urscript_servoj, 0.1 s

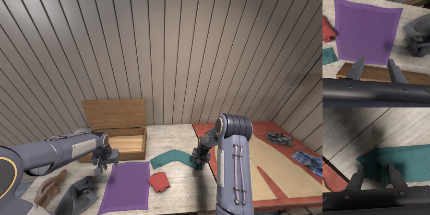R joints 0 49 -23 100 -5 29 23, 461 -308 26, 0 -1 -100, 54 84 -1, 52. L joints -45 17 -49 119 -10 47 6, 378 234 216, 4 0 -100, -5 100 0, 51. Torso joints 563. Base. Camera 61 -7 796, 83 -6 -56, -8 -100 0
servoj([-0.0020, 0.8501, -0.4054, 1.7433, -0.0917, 0.5004, 0.3942]) # right
rq_move(134) # right
servoj([-0.7823, 0.2932, -0.8575, 2.0710, -0.1729, 0.8192, 0.1133]) # left
rq_move(137) # left
set_torso([0.563])
set_base([0.000, 0.000, 0.0000])

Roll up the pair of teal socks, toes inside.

servoj([0.0034, 0.8591, -0.4029, 1.7414, -0.0907, 0.4919, 0.3926]) # right
servoj([-0.6808, 0.2457, -0.8774, 2.0390, -0.2009, 0.8731, -0.0350]) # left
set_base([0.000, 0.000, -0.0003])
